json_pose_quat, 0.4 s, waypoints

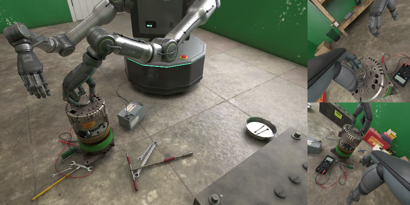R 679 -429 292, 0 1 -100, 71 70 0, 114, tips 18 -13 147, 25 124 148, 5 125 149, -15 125 145, -33 123 122. L 771 -161 324, 0 3 -100, -58 81 2, 34, tips 18 -29 148, 29 -81 149, 8 -80 149, -12 -51 67, -26 -50 60. Camera 1265 258 761, -76 -21 -62, -24 97 -3
{"right": {"position": [0.679, -0.429, 0.292], "rotation": [0.002, -0.385, -0.923, -0.003], "gripper": 0.114, "thumb": [0.018, -0.013, 0.147], "index": [0.025, 0.124, 0.148], "middle": [0.005, 0.125, 0.149], "ring": [-0.015, 0.125, 0.145], "little": [-0.033, 0.123, 0.122]}, "left": {"position": [0.771, -0.161, 0.324], "rotation": [0.005, -0.305, 0.952, 0.012], "gripper": 0.034, "thumb": [0.018, -0.029, 0.148], "index": [0.029, -0.081, 0.149], "middle": [0.008, -0.080, 0.149], "ring": [-0.012, -0.051, 0.067], "little": [-0.026, -0.050, 0.060]}}

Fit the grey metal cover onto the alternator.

{"left": {"position": [0.772, -0.162, 0.298], "rotation": [0.005, -0.304, 0.952, 0.011], "gripper": 0.019, "thumb": [0.022, -0.064, 0.136], "index": [0.026, -0.062, 0.143], "middle": [0.007, -0.063, 0.142], "ring": [-0.013, -0.051, 0.067], "little": [-0.026, -0.050, 0.061]}}
